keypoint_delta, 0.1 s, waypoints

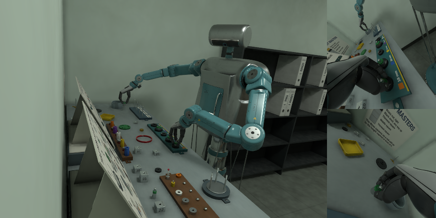R -269 434 1699, 0 100 0, -99 0 -16, 12, tips 15 33 124, 24 63 125, 6 58 125. L 117 472 1092, 1 100 0, 62 0 -79, 13, tips 14 -31 124, 25 -57 124, 5 -61 125. Base. Camera 514, 3 26 96, 100 -10 0

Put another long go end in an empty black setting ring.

R499465451486499500512499499t501514495i499492498m500493497 L499463494514500482485500518t500511500i500486501m501488500 B500500500
